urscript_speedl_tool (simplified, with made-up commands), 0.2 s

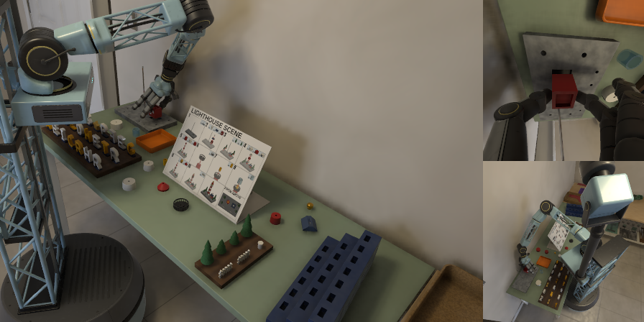R -355 870 1798, -34 93 13, -65 -13 -75, 37, tips 0 -32 176, 30 97 176, 0 29 178, -30 105 172. Base. Camera 951, 4 54 84, 100 -8 0

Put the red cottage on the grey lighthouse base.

speedl(in_tool([0.019, -0.006, 0.031, 0.00, 0.00, 0.00]), a=5)
rq_move(218)
set_thumb([0.000, 0.000, 0.000])
set_index([0.000, 0.000, 0.000])
set_middle([0.000, 0.000, 0.000])
set_ring([0.000, 0.000, 0.000])
set_base([0.000, 0.000, 0.00])
